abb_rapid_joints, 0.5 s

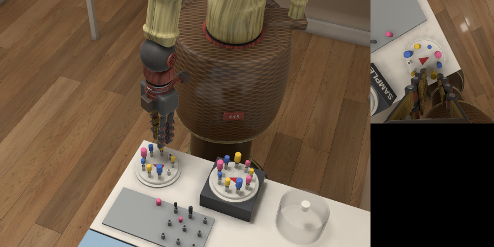R joints 37 3 46 117 0 14 13, 313 -211 100, 0 0 -100, -76 -65 0, 22. Torso joints 282. Camera 1174 -181 1058, -69 3 -73, 3 100 1
MoveAbsJ [36.7,3.4,46.1,116.5,-0.5,13.7,13.4], vmax, fine, tool0;
g_MoveTo 21.7;
Set_torso [282.0];

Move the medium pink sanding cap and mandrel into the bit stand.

MoveAbsJ [29.0,12.0,42.4,104.6,-0.5,20.4,14.6], vmax, fine, tool0;
